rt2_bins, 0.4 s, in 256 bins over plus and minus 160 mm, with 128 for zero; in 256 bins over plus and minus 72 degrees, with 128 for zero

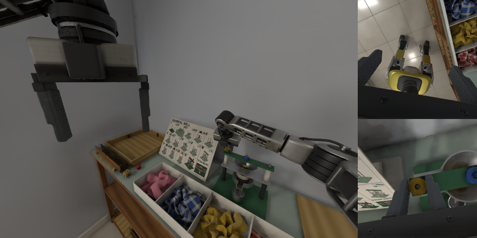R 575 -429 1059, 28 -41 -87, -82 -57 0, 27. L 341 31 1315, 0 0 -100, 0 -100 0, 110. Base. Camera 129 -28 1389, 91 -28 -30, -29 -96 0

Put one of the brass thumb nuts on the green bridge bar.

0 128 128 126 128 128 128 217 128 128 128 128 128 128 0 128 128 128
